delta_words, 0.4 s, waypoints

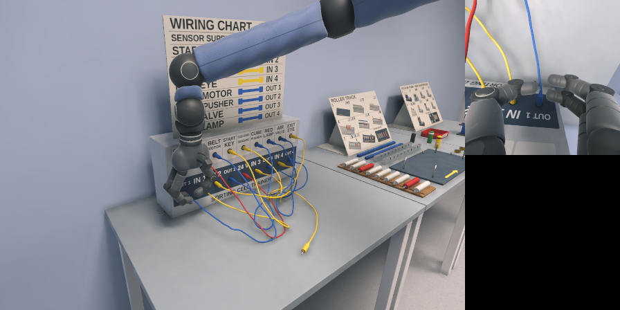R -123 406 714, -5 100 7, -79 1 -62, 14, tips 0 -19 159, 15 18 160, -15 17 160. Base. Camera 493, 0 36 93, 100 1 0

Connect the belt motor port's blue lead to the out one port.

R right 45 up 5 near 64 tipnear 1 ccw 18 tipright 1 close 1t500500500i500500500m500500500 B500500500
